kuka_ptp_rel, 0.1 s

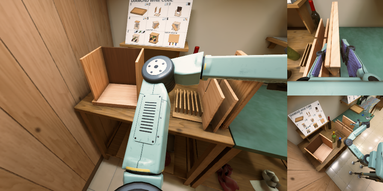R joints 11 114 72 105 123 103 -86, 576 -489 295, 80 -32 -51, -38 -93 -1, 35. Torso joints 617. Base. Camera 241 -9 508, 78 -9 -63, -11 -99 0

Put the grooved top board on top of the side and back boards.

PTP_REL {A1 -0.19, A2 -0.56, A3 3.85, A4 3.88, A5 5.21, A6 -0.14, A7 -4.15}
